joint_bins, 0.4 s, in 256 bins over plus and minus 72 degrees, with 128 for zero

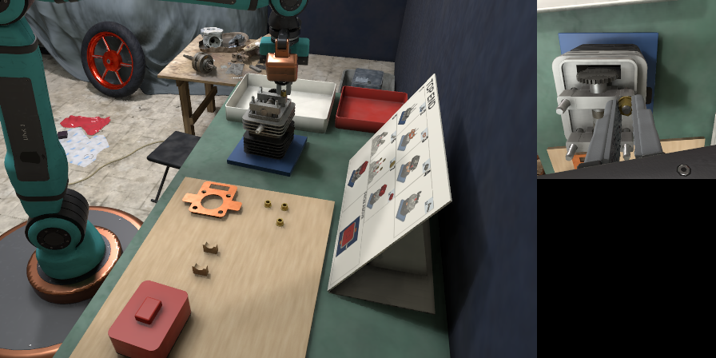R joints -7 2 98 0 80 108, 674 71 960, 0 0 -100, 98 -20 0, 12. Camera 543 -861 1442, 8 77 -63, 100 -10 0

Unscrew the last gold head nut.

128 128 128 128 128 45 15
